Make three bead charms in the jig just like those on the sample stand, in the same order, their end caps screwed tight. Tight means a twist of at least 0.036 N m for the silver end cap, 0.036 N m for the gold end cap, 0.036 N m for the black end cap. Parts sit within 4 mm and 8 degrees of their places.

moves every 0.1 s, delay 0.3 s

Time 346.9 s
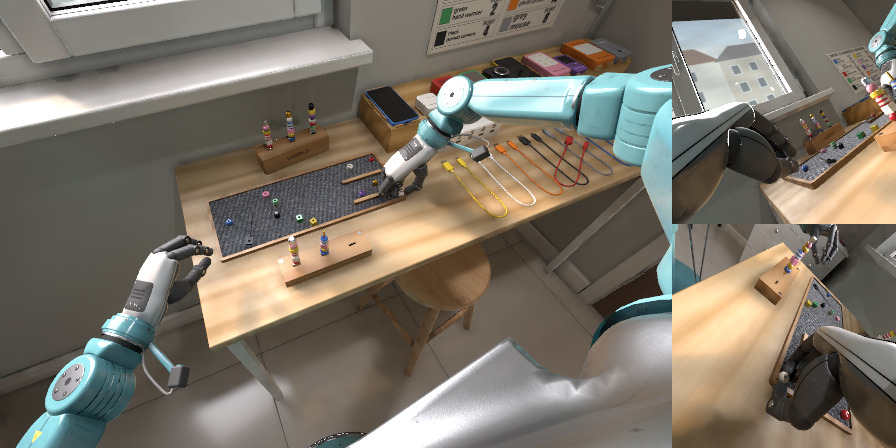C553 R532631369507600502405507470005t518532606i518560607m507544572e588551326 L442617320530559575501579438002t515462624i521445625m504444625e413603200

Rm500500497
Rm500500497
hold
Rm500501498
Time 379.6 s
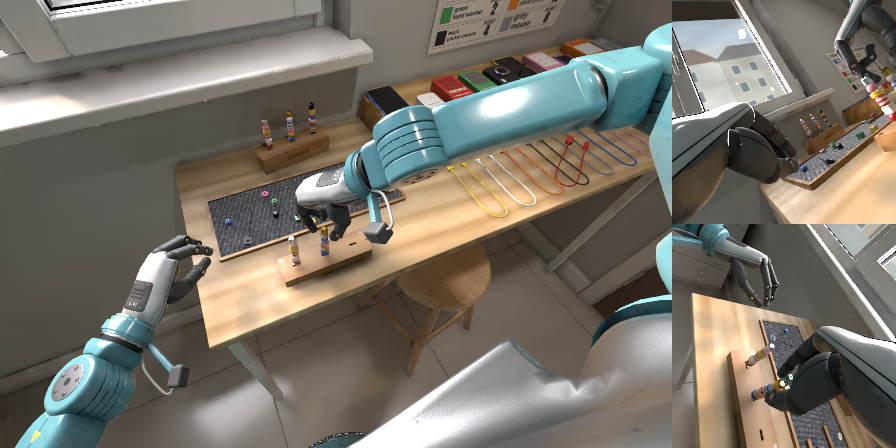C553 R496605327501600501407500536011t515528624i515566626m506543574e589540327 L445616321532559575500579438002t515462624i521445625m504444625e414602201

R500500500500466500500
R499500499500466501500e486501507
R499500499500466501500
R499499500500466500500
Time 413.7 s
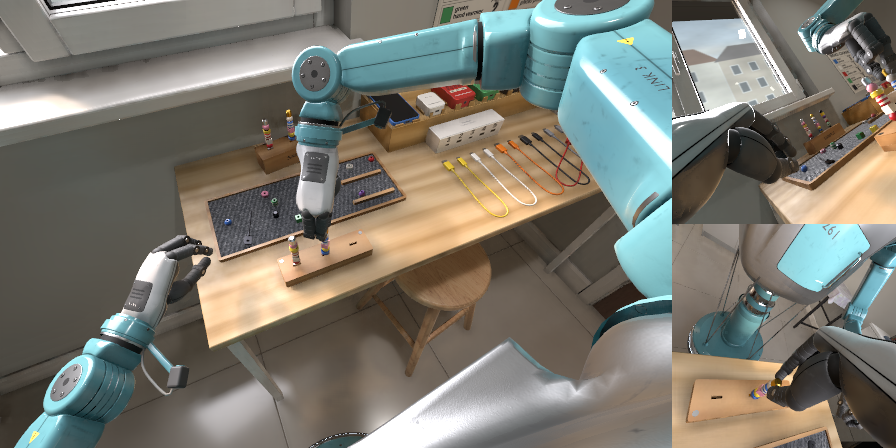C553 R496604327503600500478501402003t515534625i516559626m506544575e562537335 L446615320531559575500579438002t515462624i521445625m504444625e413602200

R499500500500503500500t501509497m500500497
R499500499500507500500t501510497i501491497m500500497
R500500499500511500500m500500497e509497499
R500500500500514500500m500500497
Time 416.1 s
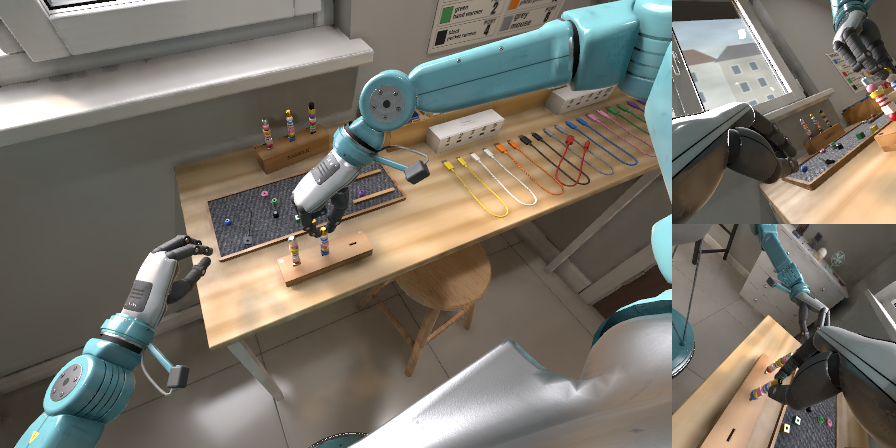C553 R496604327502600498408501462000t515535624i516557625m506544563e582532330 L446615320532559575500579438002t515462624i521445625m504444625e413602200

R499499500500505500500i502488496
R500499500500508500500t503513496
R501500500500510500500
R501500500500512500500
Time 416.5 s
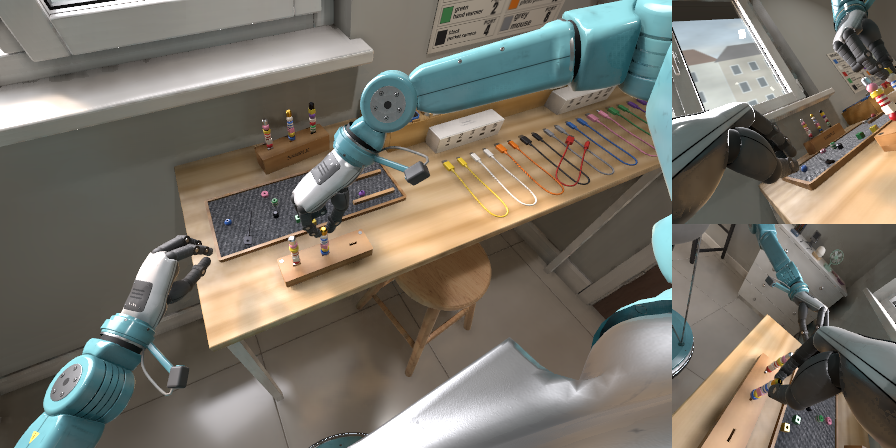C553 R496604327502600498407501464000t515536624i516557625m506545563e583532330 L446615320531559575500579438002t515462624i521445625m504444625e413602200

R500499500500512500500
R500500499500512500500
R501500500500512501500
R501500500500512500500
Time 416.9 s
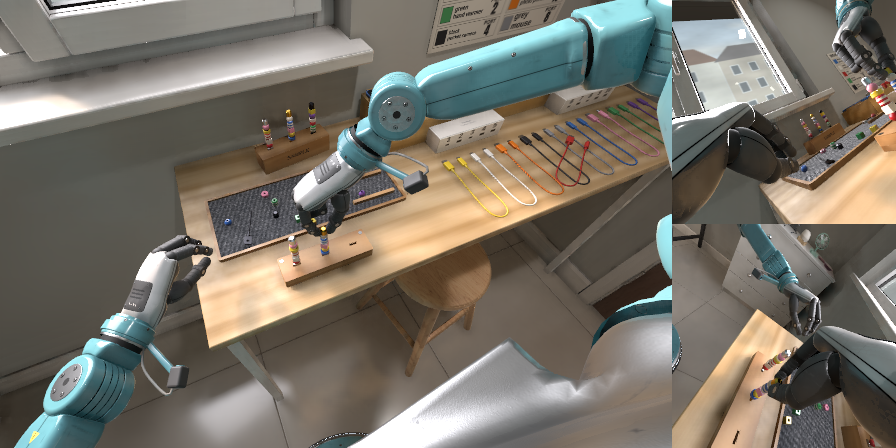C553 R496604327502600498402501479000t516536624i516557625m506545563e584530329 L446615320532559575500579438002t515462624i521445625m504444625e413602200

R501500500500512500500e505502498
R500500500500512500500
R501500500500512500500
R500499500500512500500
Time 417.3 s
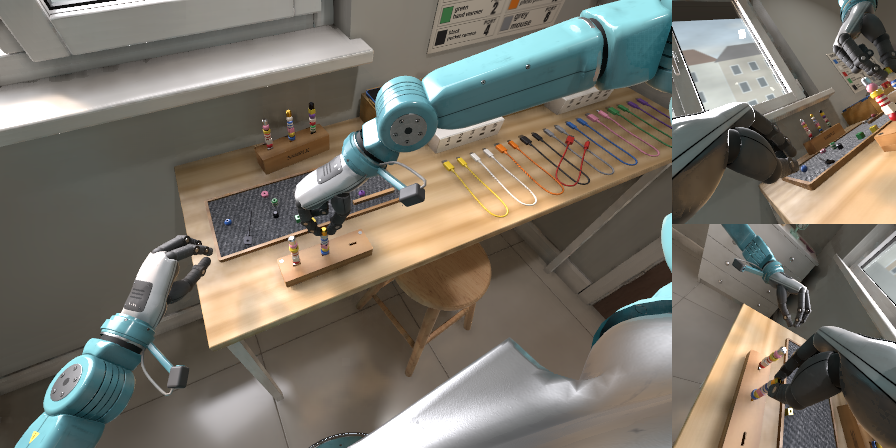C553 R496604327501600498400501496000t516536624i516557625m506545563e586529328 L446615320532559575500579438002t515462624i521445625m504444625e413602200

R500499500500512500500
R500500500500510500500
R500500501500508500500
hold
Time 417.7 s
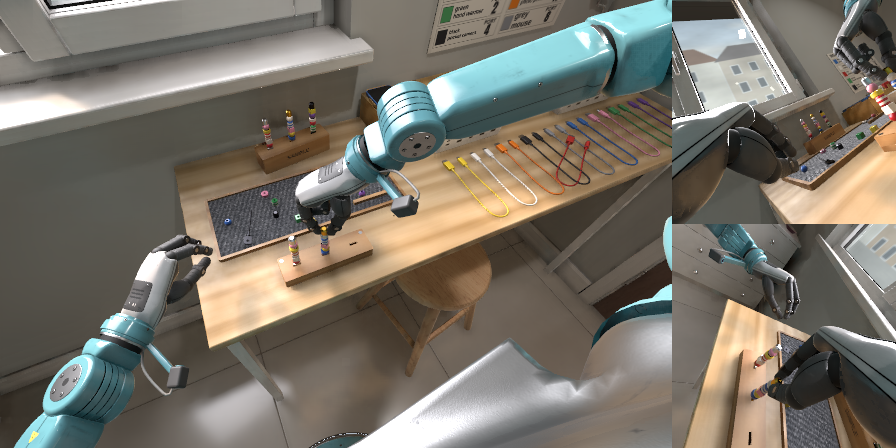C553 R496604327501600498401501511000t516536624i516557625m506545563e588530327 L446615320532559575500579438002t515462624i521445625m504444625e413601200

hold
hold
R500500499500503500500
R500501499500506500500
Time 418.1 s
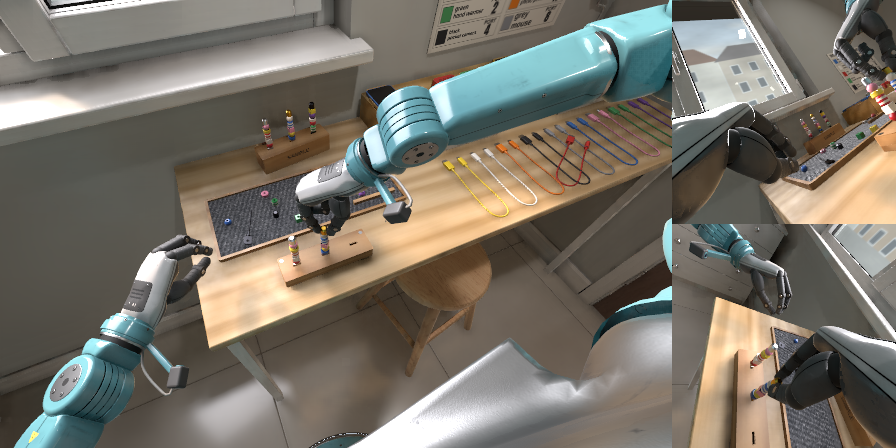C553 R496604328500600498402501522000t516536624i516557625m506545563e588531327 L446615320531559575500579438002t515462624i521445625m504444625e413601200

R501501499500510500500
R501500500500513500500
R500500500500515500500
R500500500500515500500
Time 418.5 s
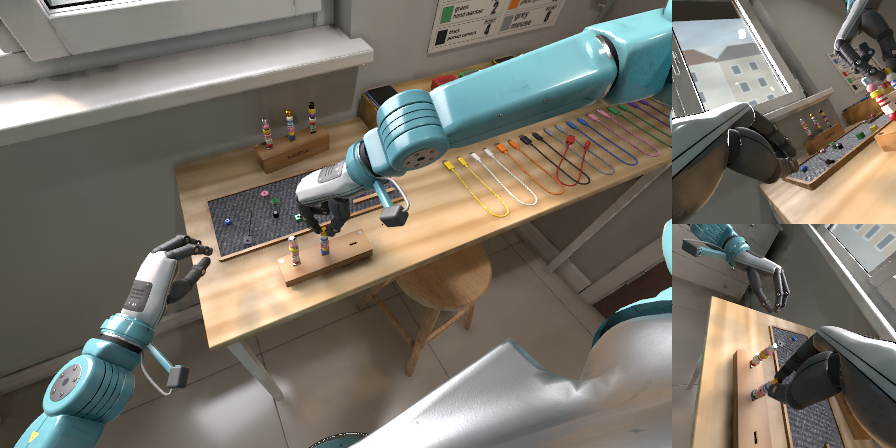C553 R496604327500600498404501528000t516536624i516557625m506545563e588532327 L446615320531559575500579438002t515462624i521445625m504444625e413601200

R500500500500515500500
R500500500500515500500
R500500500500515500500
R500500500500515500500
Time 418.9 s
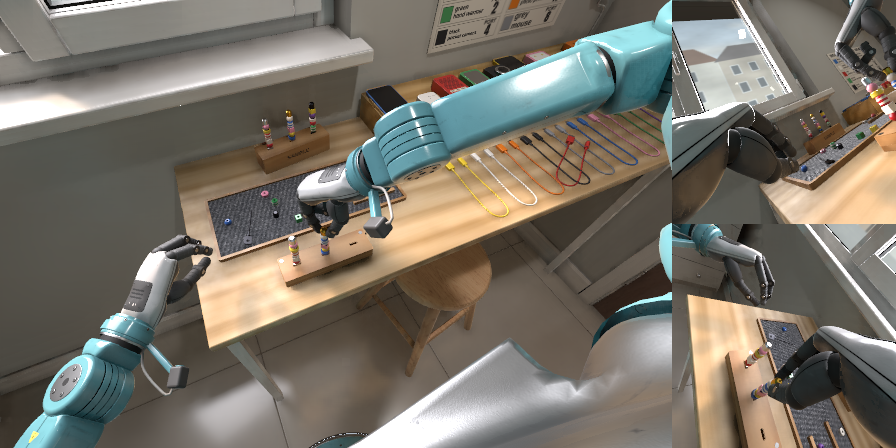C553 R497604327500600498412501547000t516536624i516557625m506545563e588534327 L446615320532559575500579438002t515462624i521445625m504444625e413601200

R500500500500515500500e490501504
R500500500501515500500
R500500500501515500500
R501500500500515500500
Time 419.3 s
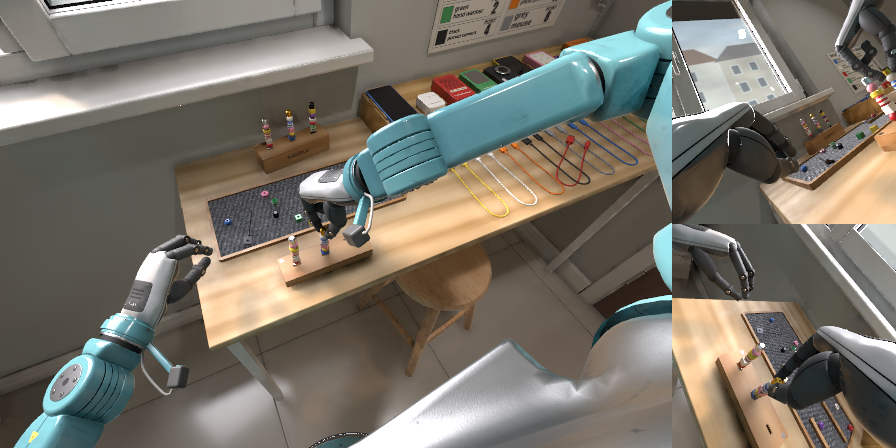C553 R497604327499600497424501565000t516536624i516557625m506545563e586536328 L446615320531559575500579438002t515462624i521445625m504444625e413601200

R500500500500515500500
R500500499500514500500
R500500499500512500500
R501500500500509500500
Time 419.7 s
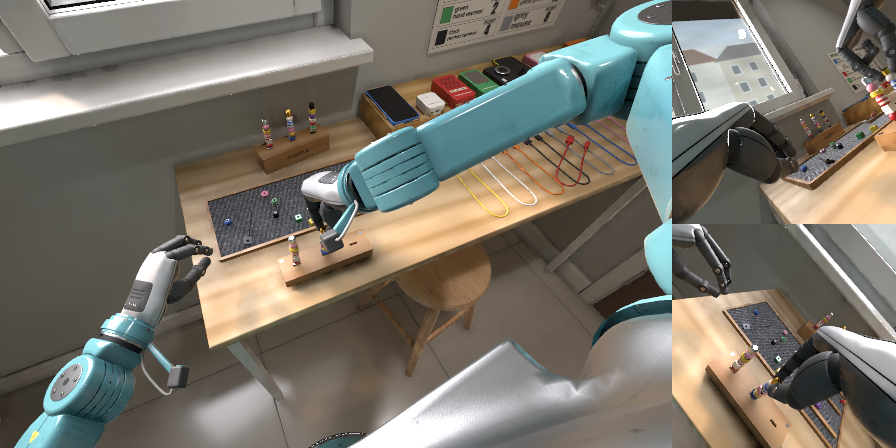C553 R497604328498600498440500580000t516536624i516557625m506545563e581538330 L446615320531559575500579438002t515462624i521445625m504444625e413602200

R501500500500505499500
hold
hold
Rt501509497i502490497
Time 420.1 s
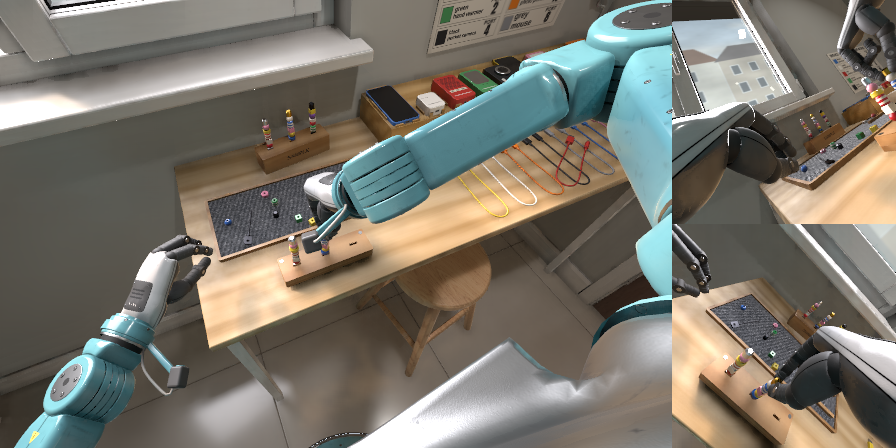C553 R497604327498600499453500588000t516536624i516557625m506545563e577539331 L446615320531559575500579438002t515462624i521445625m504444625e413602200

Rt500503499i500497499
Rt500499500i500501500
Rt500499500
Rt501498500i500502500
Rt501498500i500502500
Rt500495500i499506500m500499502
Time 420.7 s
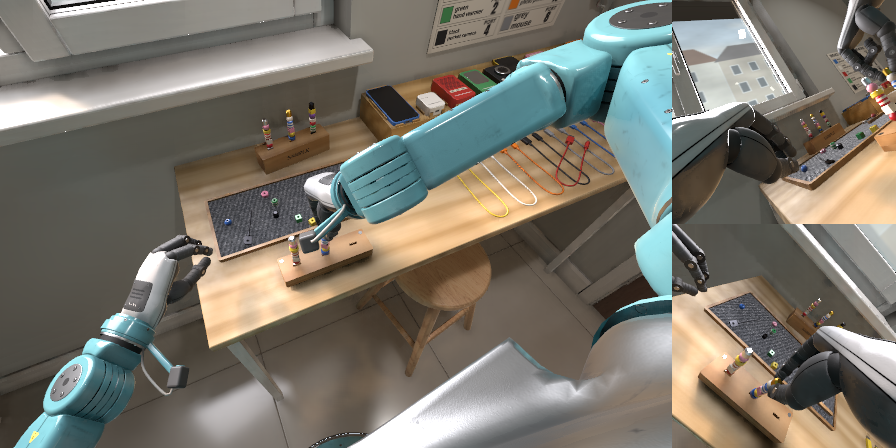C553 R497604327499600499454501589001t515535624i516557626m506545563e576539332 L446615320531559575500579438002t515462624i521445625m504444625e413601200

Rt499495500i499507500m500500502
Ri499505500m500499504
Rm500499507
Rt500499500
Rm500501504
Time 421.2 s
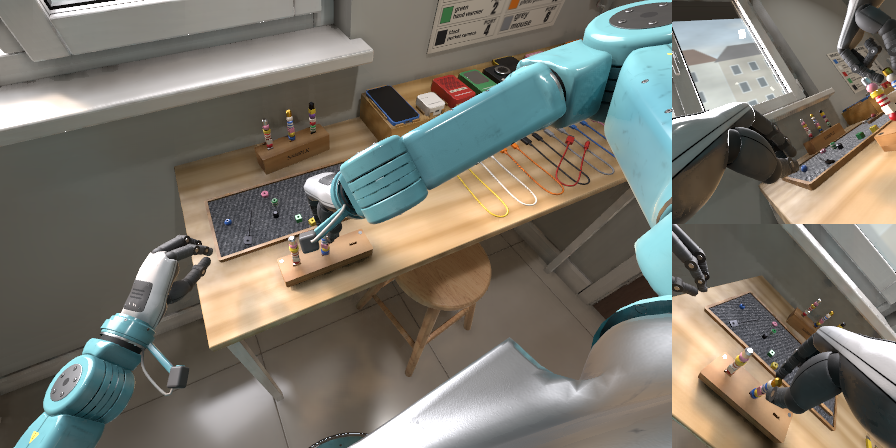C553 R497604327499600499454501589009t515530624i515563626m506545565e576539332 L446615320531559575500579438002t515462624i521445625m504444625e413602200

R499500500500499500500m500500502
R498500500500495500500m500500502
R498499500500490500500
R499499501501484501500m500500502e515493495
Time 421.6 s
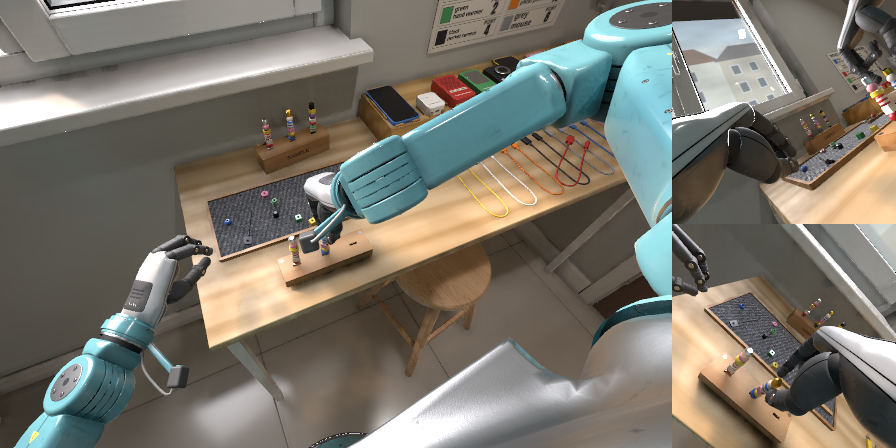C553 R497604327499600499454501589012t515528624i515566626m507544571e576539332 L446615320532559575500579438002t515462624i521445625m504444625e413602200

R500499500501477501500
R500500500500472501500
R500501500500469500500
R500499500500467500500
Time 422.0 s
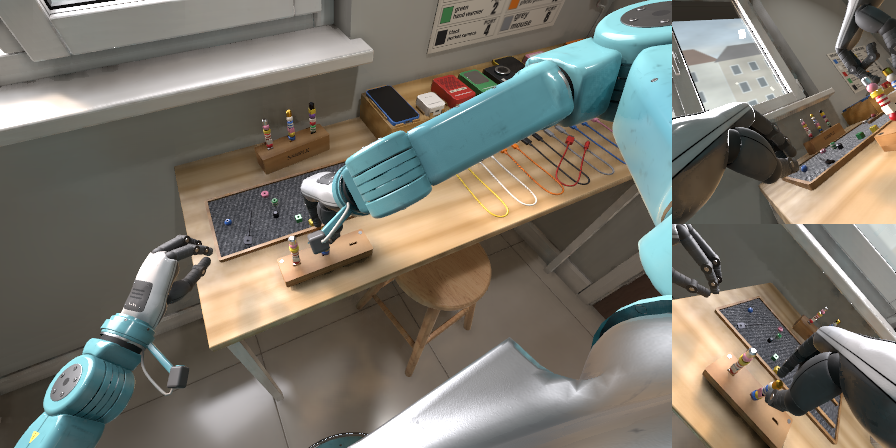C553 R496604327499600498445501584012t515528624i515566626m507544573e579538331 L446615320532559575500579438002t515462624i521445625m504444625e414601200

R501499500500467500500
R501500500500467501500e506485497
R500501500500467501500
R499500500501468501500
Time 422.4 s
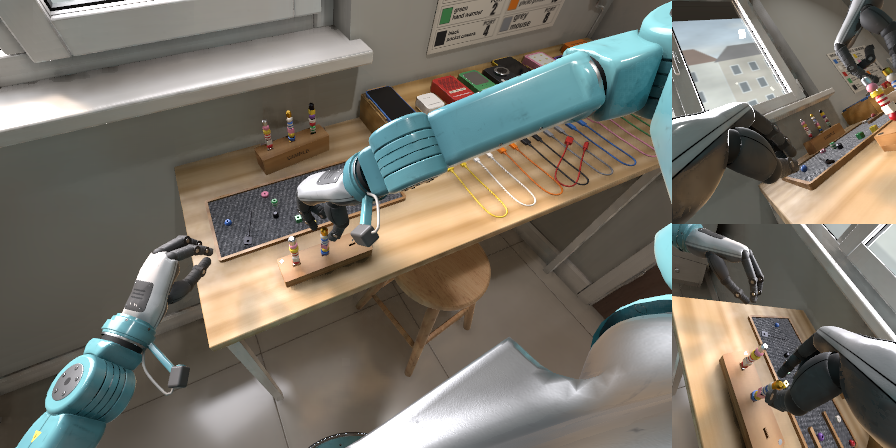C553 R496605327499600498413500550012t515528624i515566626m507544574e587536328 L445616321532559575500579438002t515462624i521445625m504444625e414602200

R499500501501469501500
R500500501501469500500e494508503
R500500500500468500500
R501500499500467501500
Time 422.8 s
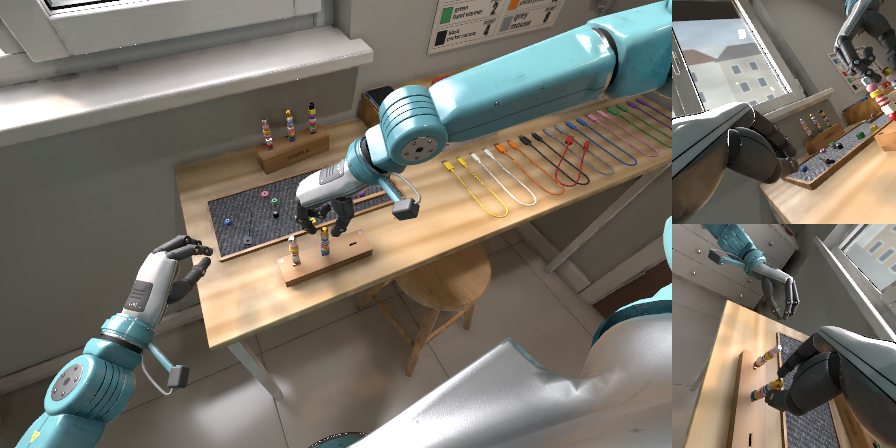C553 R496605327499600498401499511012t515528624i515566626m507544574e588529327 L445616320532559575500579438002t515462624i521445625m504444625e414602200

R499500500500466501500
R499500500500466501500
R499500500501467501500t500502500i500498500
R500500500501467500500t500504499i500495499e475503509
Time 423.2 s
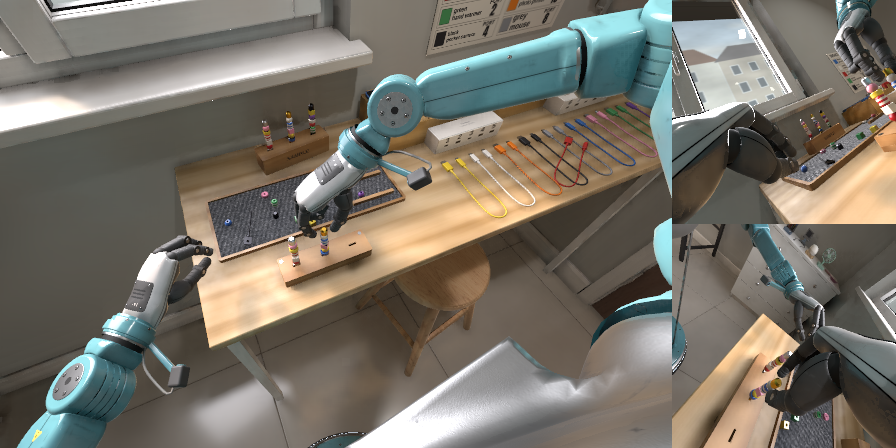C553 R493607329499600499408498460012t515528624i515566626m507544574e581536331 L442618320530559575501579438002t515462624i521445625m504444625e413604200

R500500499501467500500t500501500i500498500
R500499500501469500500
R500499499501472500500i500501500
R501500499500478500500e479499503
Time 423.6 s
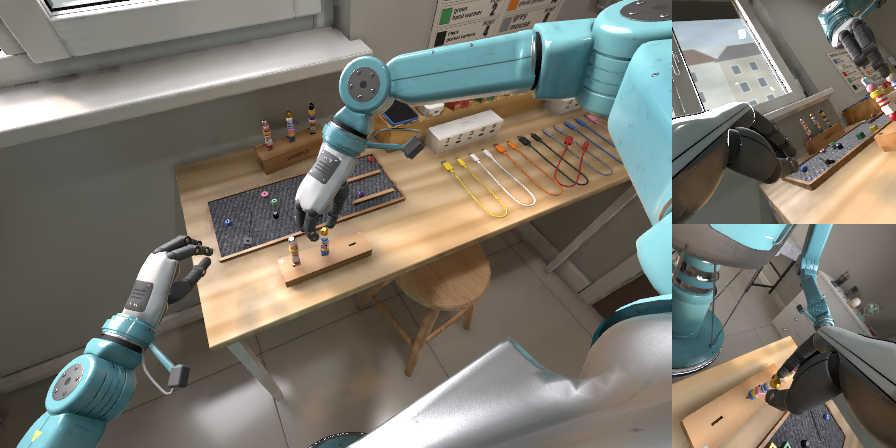C553 R493606328498600499433498426010t515529624i515565626m507544574e572539334 L442618320530559575501579438002t515462624i521445625m504444625e412604200

R500501500500485500500
R500500501501492500500
hold
hold
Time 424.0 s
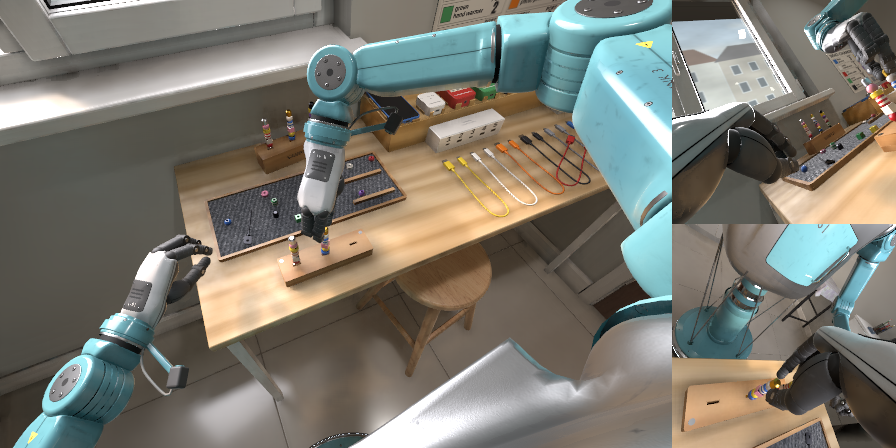C553 R496603327498600499468498405009t515529624i515563625m507544574e566537334 L446615320531559575500579438002t515462624i521445625m504444625e413601200

hold
Rt500505500i500496500
R500500499
Rt500505500i500495500
Rt500505500i501495500
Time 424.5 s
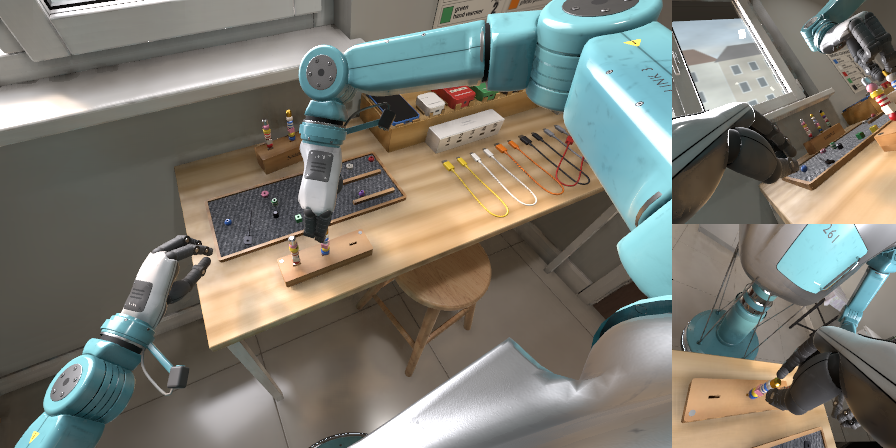C553 R496604327498600499478499402009t515529624i515563625m507544574e564537334 L446615320532559575500579438002t515462624i521445625m504444625e413602200

Rt500503499i500497499
Rt501506498i501494498m500500498
Rt501510496i502490496m500500497
Rm500500497
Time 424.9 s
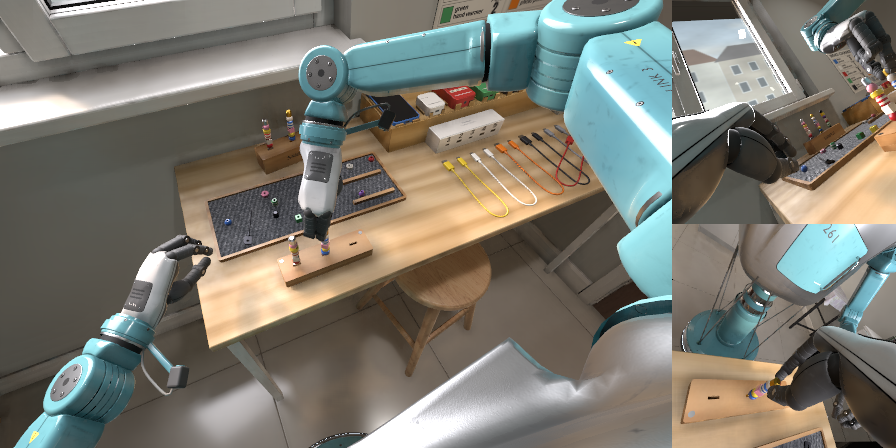C553 R496604327498600499478499402002t515534625i516559626m507544574e564537334 L446615320532559575500579438002t515462624i521445625m504444625e413602200

R500500500500501500500m500500497
R500500500500504500500t501508498i501493498m500500497
R500500500500508500500t500504499i500496499m500500497
R500500500500513500500i500497499m500500497
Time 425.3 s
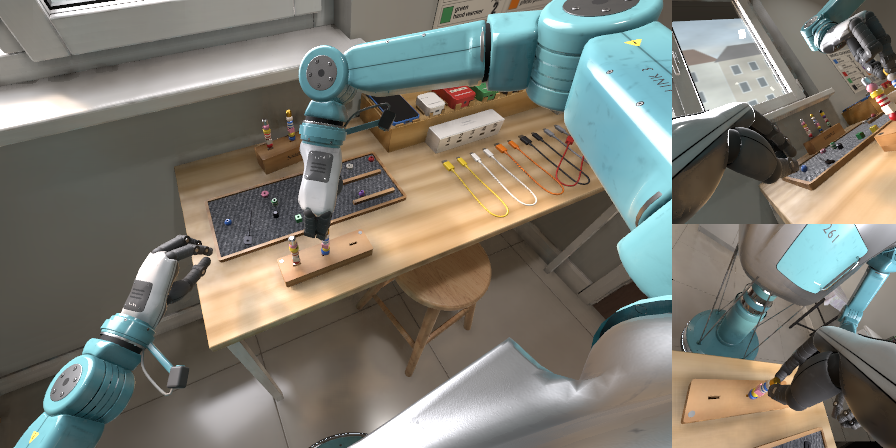C553 R496604327498600499478499403000t515536624i516557625m507544572e564537334 L446615320531559575500579438002t515462624i521445625m504444625e413602200

R500500500499517500500m500500497
R500500500499519500500t501504499
R500500500500519500500
R500500500500518500500e516495496
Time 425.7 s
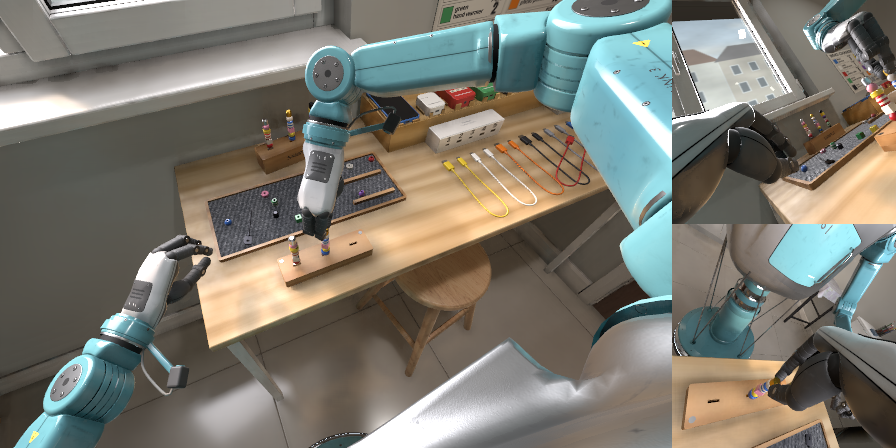C553 R496604327498600499470499405000t515535624i516558625m507544568e567538334 L446615320532559575500579438002t515462624i521445625m504444625e413602200

R500500500500518500500
R500500500500518500500
R500501500500519500500
R500501500500518500500
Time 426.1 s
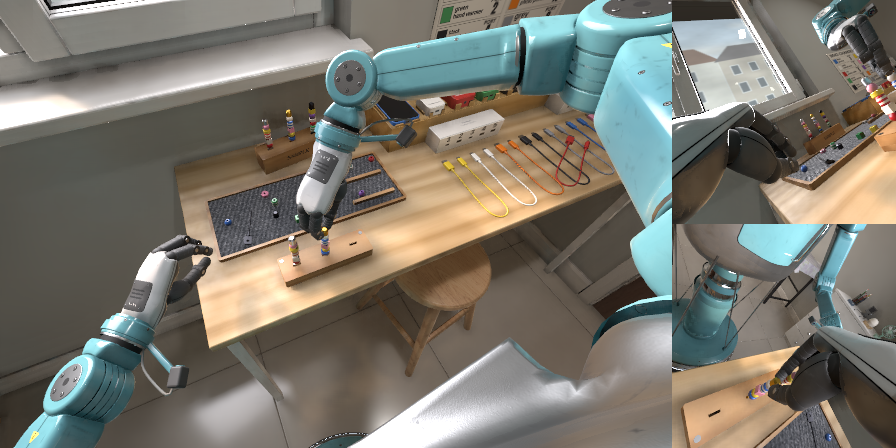C553 R496604327498600499443499418001t515535624i516558625m507544566e573537333 L446615320532559575500579438002t515462624i521445625m504444625e414601200

R500500500500518500500
R500500500500518500500
R500500500501519500500e511492496
R500500500501519500500
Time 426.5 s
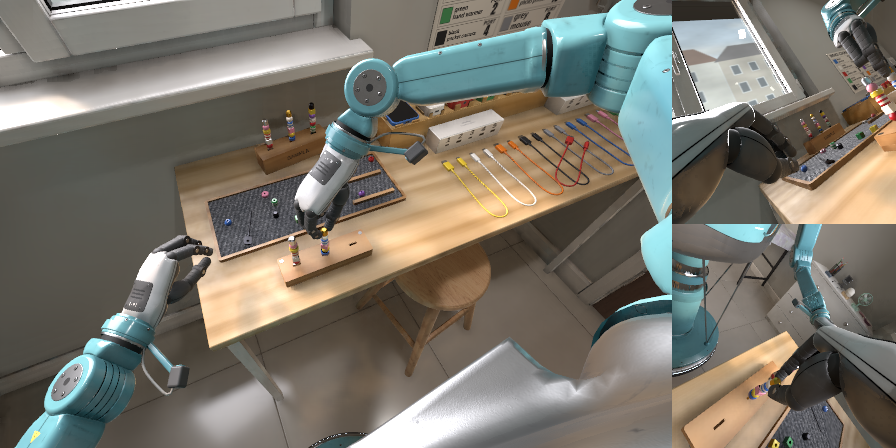C553 R496604327499600500424499436001t515535624i516558625m507544566e579536331 L446616320532559575500579438002t515462624i521445625m504444625e414602201

R500500500500518500500
R501500500500518500500i501496499m500500501
R501500500500518500500e506491497
R500500500500518500500
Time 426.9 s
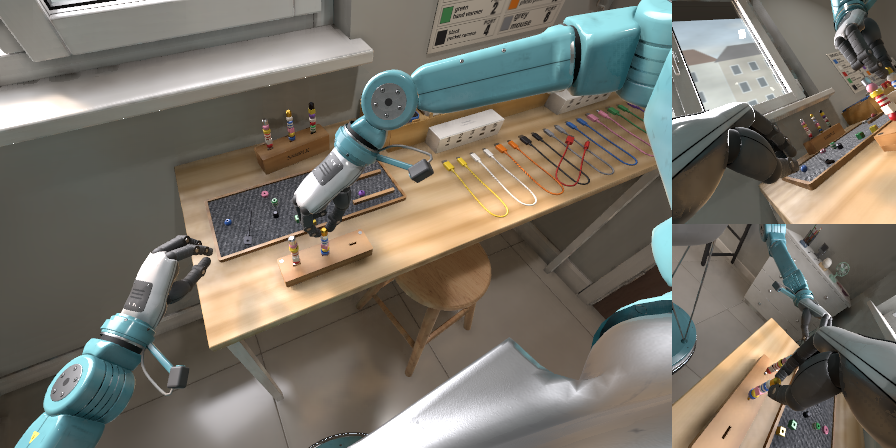C553 R496604327499600501409499458001t515535624i516558625m507544566e584533329 L446615320532559575500579438002t515462624i521445625m504444625e413602200

R500500500500519500500t502505499i500495499m500500499
R500500500500519500500
R500500500500519500500
R500501500500518500500i501495498
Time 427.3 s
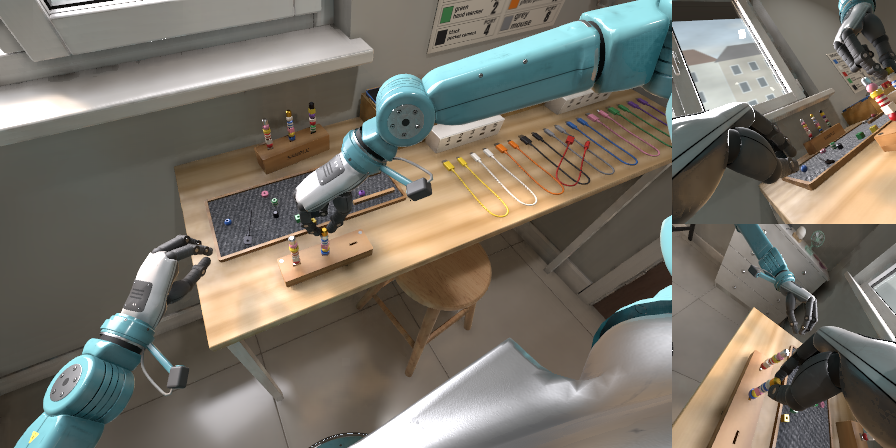C553 R496604327499600501401500483001t515535624i516558625m507544567e586530328 L446615320532559575500579438002t515462624i521445625m504444625e413601200

R500501500500518500500t501506498m500500499
R500500500500519500500t501507498i501494498
R500500500500519500500t501508498i501493498m500501498
R500500500500519500500
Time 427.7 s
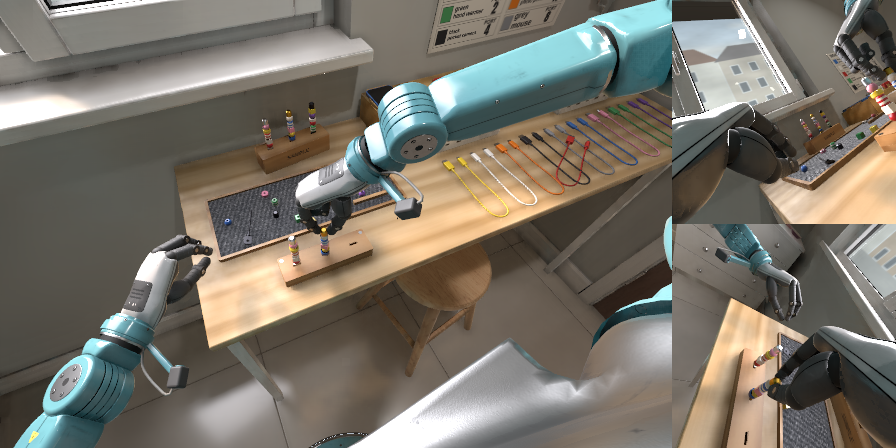C553 R496604327500600502400500510000t516536624i516557625m507544566e588530327 L446615320532559575500579438002t515462624i521445625m504444625e413601200

R501500500500519500500i501492498e496505502
R500501500500519500500m500500499
R500501500501518501500
R500500500500518501500
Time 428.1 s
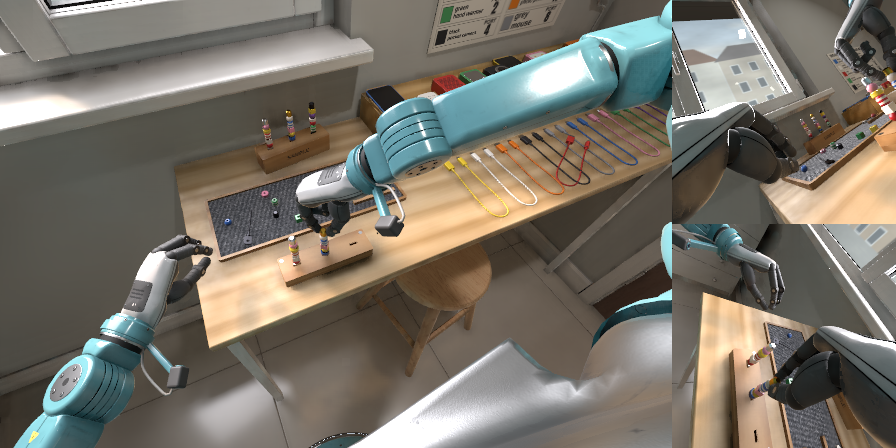C553 R496604327500600502405500532000t515536624i516558625m507545564e588534327 L446615320532559575500579438002t515462624i521445625m504444625e413601200

R500500500500519500500t502509497i502491496
R499501499500519499500t502510497i502490496
R499501499500518499500t501509497i501492497e482502506
R500501500500518500500t501507498i501494498
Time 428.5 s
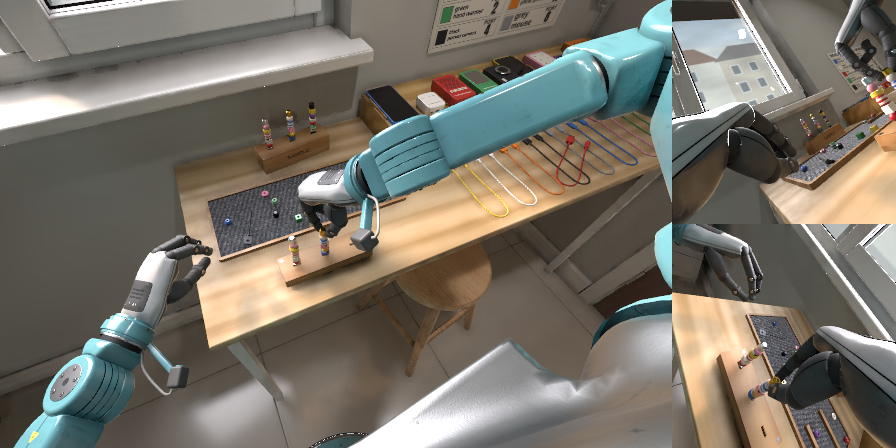C553 R497604328500600502419499559000t515536624i516557626m507545563e586536328 L446615320531559575500579438002t515462624i521445625m504444625e413601200

R500500500501518500500t502508498i501493498
R500501500500518500500t502509497
R499500500500518500500t502509497i501492497
R500501500500519500500e478503506
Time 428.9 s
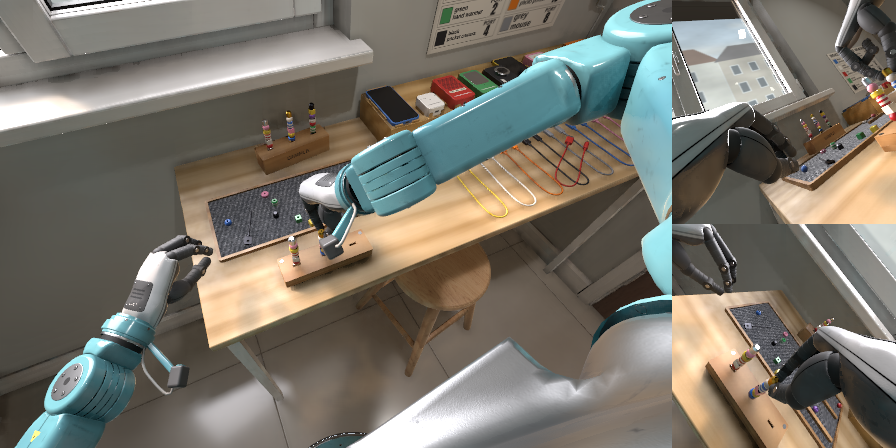C553 R496605327501600502438499578000t515537624i516556625m507545563e579538331 L446616321531559575500579438002t515462624i521445625m504444625e414602201

R500500500500517499500
R499500500500514499500
R499500500500510500500
R499500499500505500500
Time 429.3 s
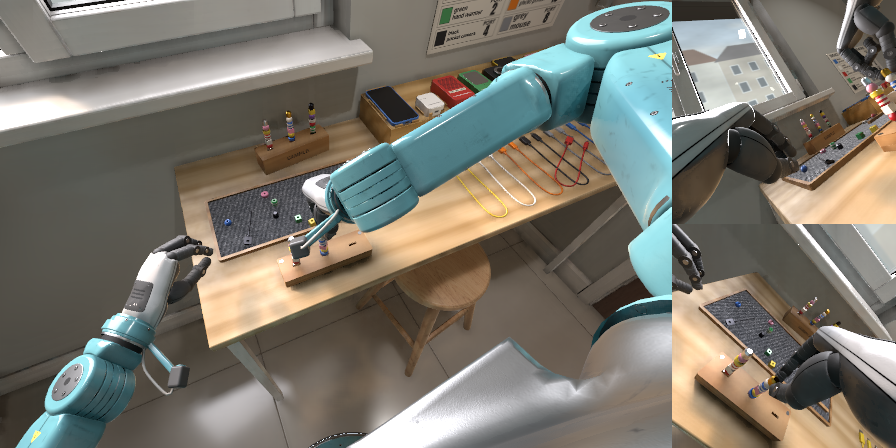C553 R497605328501600501461499592000t515537624i516555625m507545563e571540333 L445616321531559575500579438002t515462624i521445625m504444625e413602201

hold
hold
Rt503507498i501495498
R498500500t501503499i500498499
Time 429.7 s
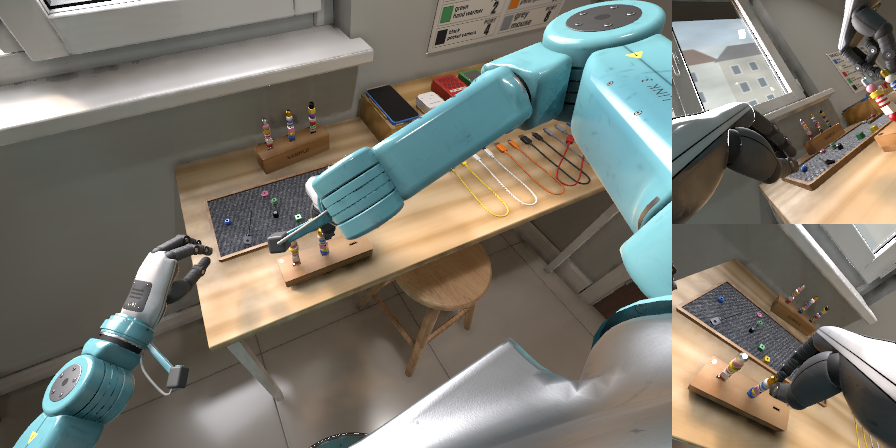C553 R497604327501600501475499597000t514538623i516555624m507545563e567540334 L446615320531559575500579438002t515462624i521445625m504444625e413601200

Rt500499500i500501500
Rt500499500i500501500
Rt501498500i500501500
Rt501498500i500502500
Rt501496500i499504500m500500501
Rt502493500i499507500m500501503
Ri499506501m499500505
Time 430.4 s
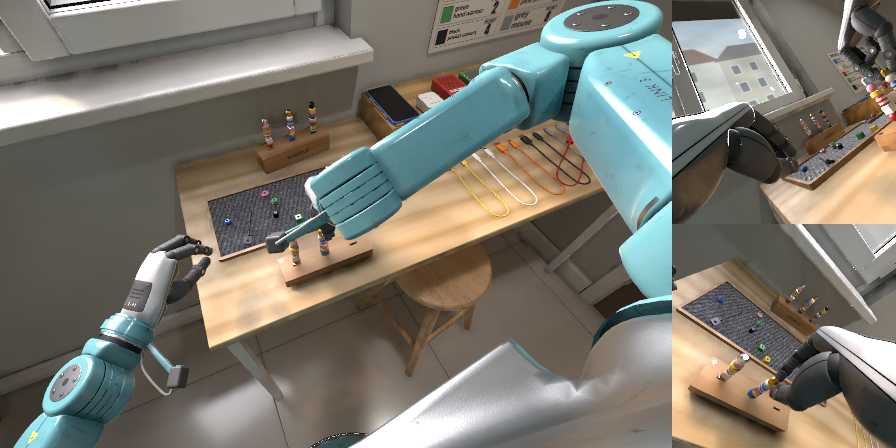C553 R497604327502600501475499597000t513536624i516557625m507545563e566540334 L446615320531559575500579438002t515462624i521445625m504444625e413601200

Rt501496501i500505501m499499505
hold
R499500500500496500500i500501500m500498505
R498499501500491500500
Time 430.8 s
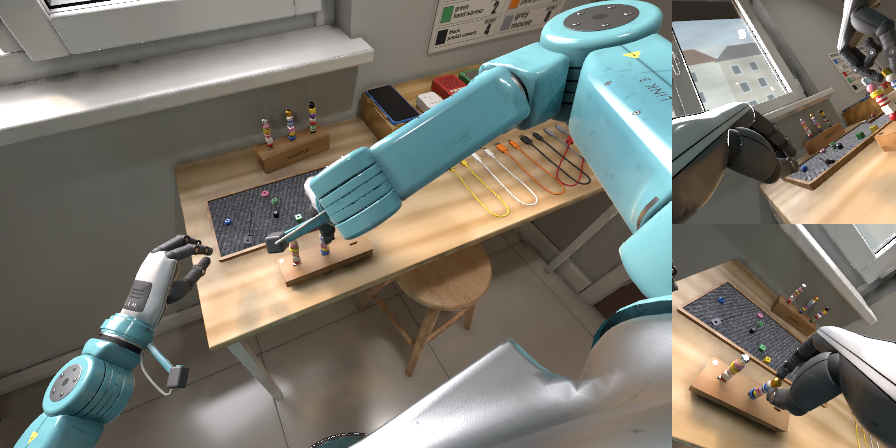C553 R497604327502600501475499597008t515530624i515562625m507545565e566540334 L446615320532559575500579438002t515462624i521445625m504444625e413601200

R499499501500484500500
R500499500500478499500m500501502
R501500500499473499500e528491493
R501499500499469500500
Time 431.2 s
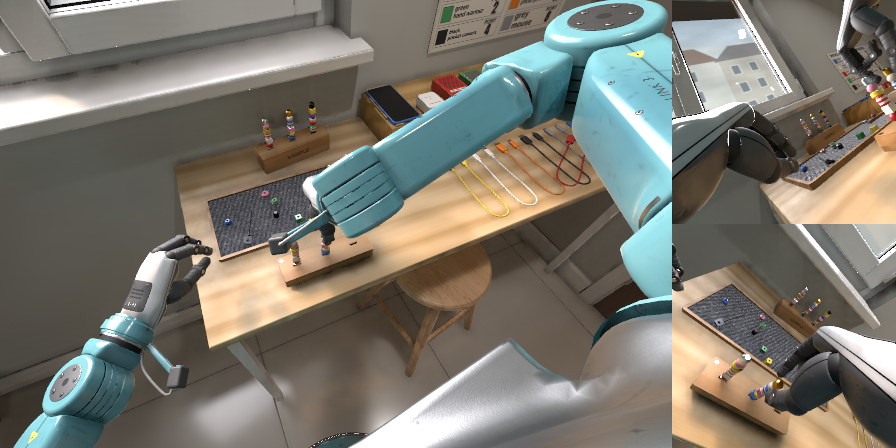C553 R496604327501600501469499595012t515528625i516566625m506543572e568540334 L446615320532559575500579438002t515462624i521445625m504444625e413601200

R501499500499467500500m500500501
R501500500499467500500
R500500501499467500500e519490492
R500501500499467500500
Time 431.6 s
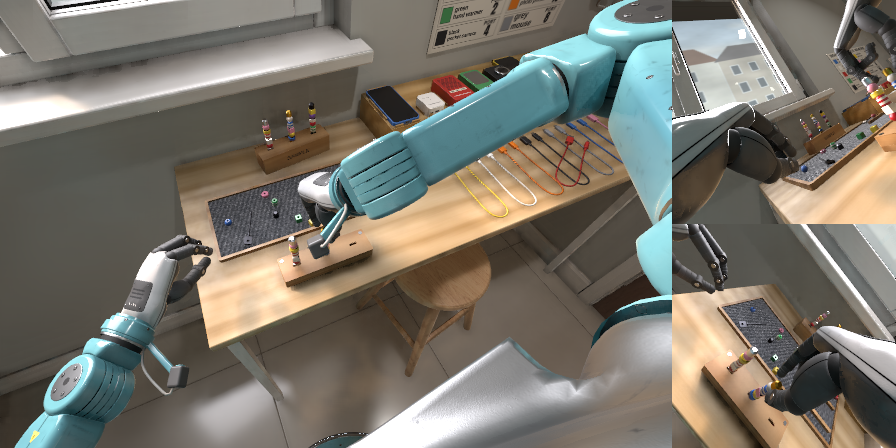C553 R496604327502600502437500578012t515528625i515566625m506544574e578537331 L446615320532559575500579438002t515462624i521445625m504444625e414602200

R500500500499467500500
R500500500499467500500
R500500500499467500500
R499500500500467499500
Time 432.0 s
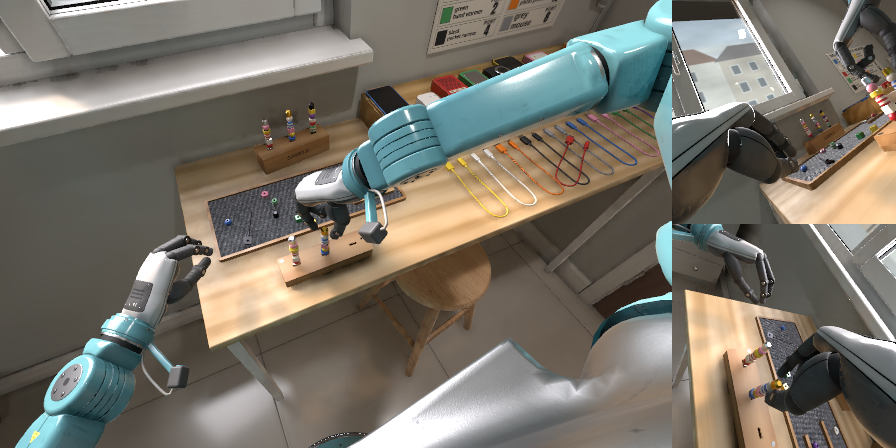C553 R496604327502600501408502540012t515528625i515566625m506543574e587534328 L446615320532559575500579438002t515462624i521445625m504444625e413602200

R499499501500467499500
R500500501499467499500
R500500500499467500500
R500500499499466500500t500502500i500499500e484509507
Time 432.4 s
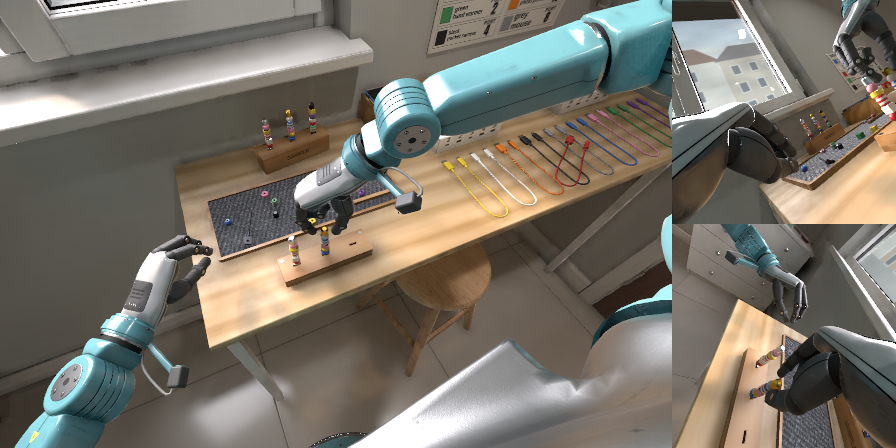C553 R496604327502600501400502500012t515528625i515566625m506543574e586529328 L446615320531559575500579438002t515462624i521445625m504444625e413602200

R500500499499466500500t500504499i500497499
R500500500499467500500t500502500i500499500
R500500500499469500500t500503499i500498499
R500500499500472499500t500506499i500495499m500500498e476502506
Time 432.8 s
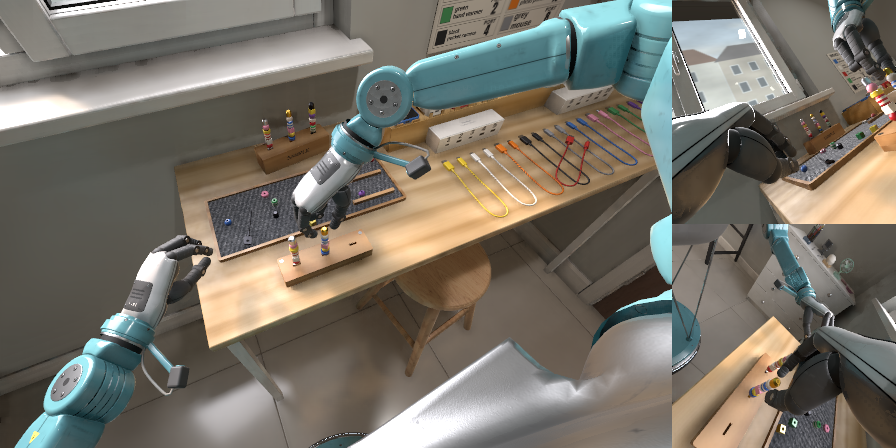C553 R496604328502600502411503455012t515528625i515566625m506543574e581532330 L446615320531559575500579438002t515462624i521445625m504444625e413602200

R499500499500478499500t501509498i501491498m500500497
R499501499500484499500t501508498m500500497
R500501500500491500500t499494501i499504501m500500502
Rt499492502i499506502m500500502
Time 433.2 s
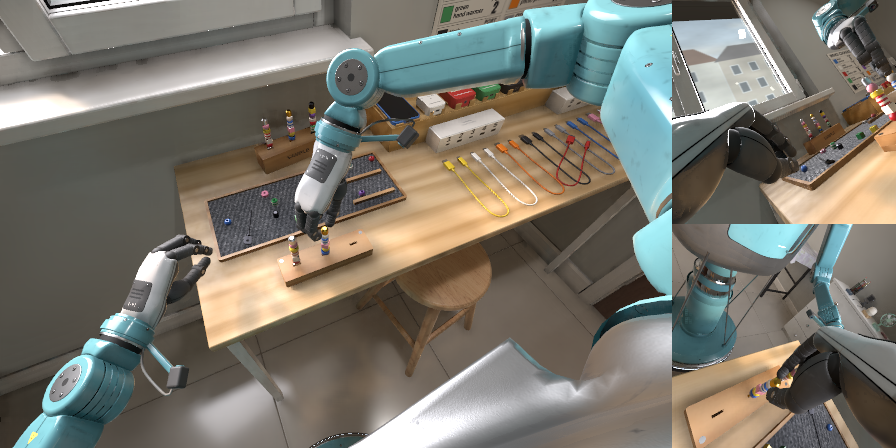C553 R496603328501600501440502420007t515531624i516564625m506543574e572535333 L446615320531559575500579438002t515462624i521445625m504444625e413601200

Rt499492502i499506502m500500502
Rt500497500i500502500
Rt500501500i500499500m500500501
hold
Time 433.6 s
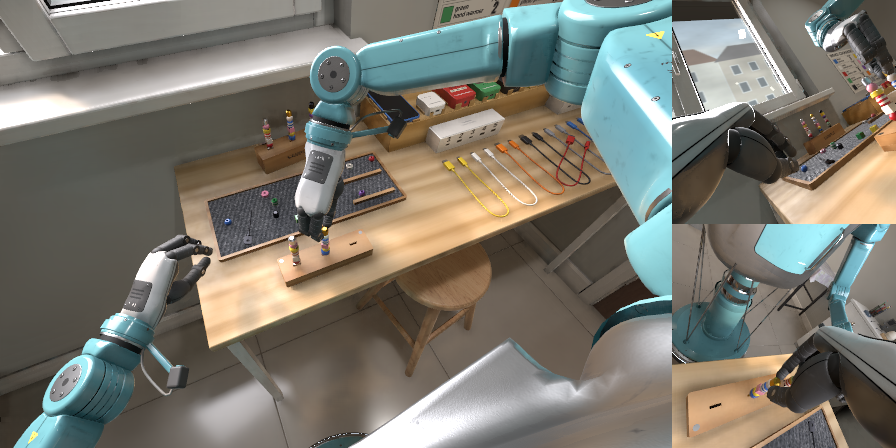C553 R496604327502600501458502409007t515531624i515563625m506543573e568535334 L446615320531559575500579438002t515462624i521445625m504444625e413601200

R501500499t500501500
Rt500505500i500495500
R501499500t500506500i501493500
Rt500506500i501493500
Rt500503499i500496499
Rt501507498i501493498m500500498
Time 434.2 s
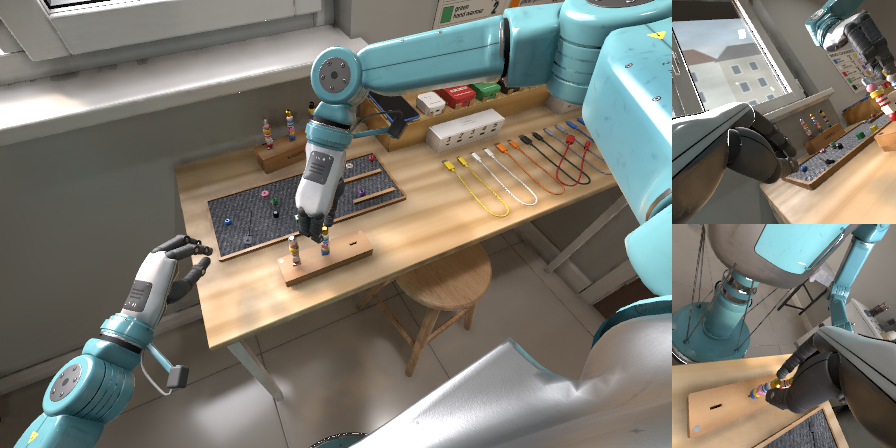C553 R496604327502600502457502410008t515530625i515563626m507543574e568535334 L446615320532559575500579438002t515462624i521445625m504444625e413601200

Rt501510496i502490496m500500497
R500500500500501500500t501511496i502489496m500500497
R500501500500504500500m500500497
R500501500500508500500m500500497
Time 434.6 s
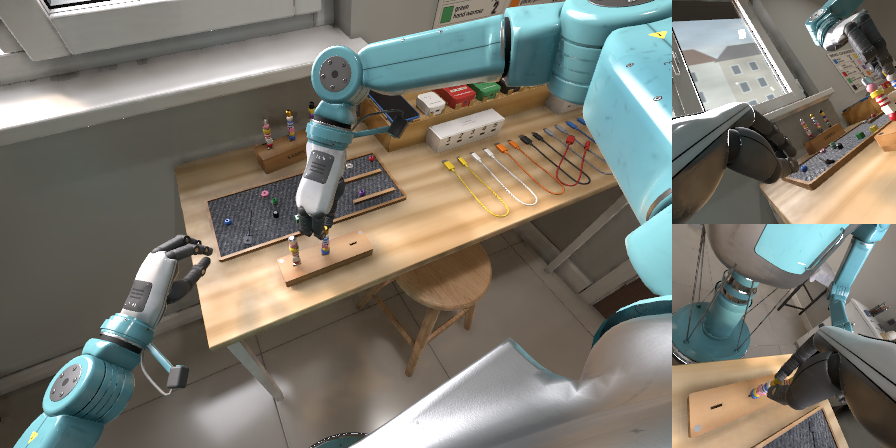C553 R496603327502600502457502410001t515535625i516558626m507543573e568535334 L446615320531559575500579438002t515462624i521445625m504444625e413601200

R500500500500512500500m500500497
R500500500500515500500m500500497
R500500500500516500500e513495497
R501500500500517500500m500500497
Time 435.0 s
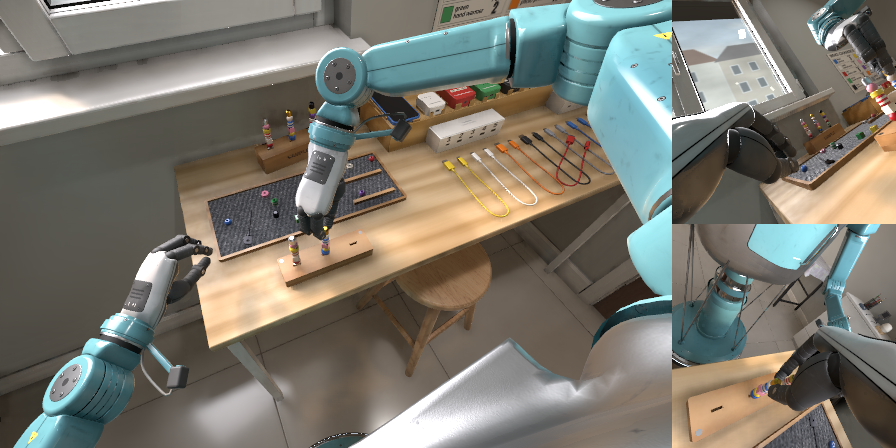C553 R496604327502600501450502413000t515535624i516557625m507543569e570535333 L446615320532559575500579438002t515462624i521445625m504444625e413601200

R501500500500517500500
R501501500500517500500t502510497m500500497
R500500499500516500500
R500500500500516500500
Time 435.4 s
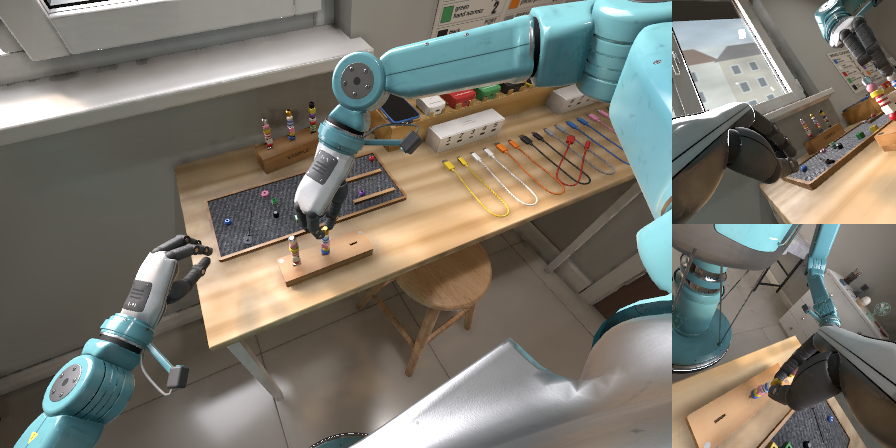C553 R497604327502600501431502427000t515535624i516557625m507544566e575534332 L446615320532559575500579438002t515462624i521445625m504444625e413601200

R500500500500516501500m500501499
R500500500500517501500e509492496
R500500500500517500500
R500499500500516500500
